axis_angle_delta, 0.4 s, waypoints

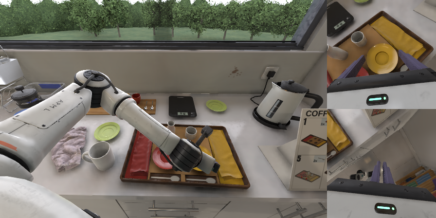R 326 -302 148, 14 -5 -99, -31 -95 0, 10. L 478 33 40, 59 -13 -79, -21 -98 0, 128. Base. Head 26 39. Camera 147 37 527, 70 34 -63, 44 -90 0

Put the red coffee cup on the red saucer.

left position: 0.4 1.5 7.9; rotation: 0.27 0.96 -0.06 0.3; gripper: 12.3
base: 0.0 0.0 0.0
